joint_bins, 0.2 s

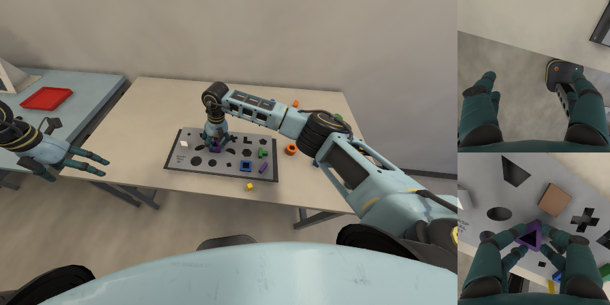R joints 70 11 -77 71 -107 90 -48, 506 -4 52, -5 7 -100, 27 -96 -8, 20, tips 20 -18 130, 19 18 131, -19 18 130, -19 -17 130. L joints 87 91 -83 118 -88 94 -63, 377 399 164, 0 0 -100, 0 -100 0, 112, tips 19 66 131, 19 -66 131, -19 -66 131, -19 66 131. Torso joints 730. Base. Camera 124 -7 561, 55 -7 -83, -13 -99 0

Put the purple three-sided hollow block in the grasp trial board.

128 130 126 134 123 126 133 10 128 128 128 128 128 128 128 128 128 128 128 128 128 128 128 127 128 128 128 255 128 128 128 128 128 128 128 128 128 128 128 128 128 128 128 128
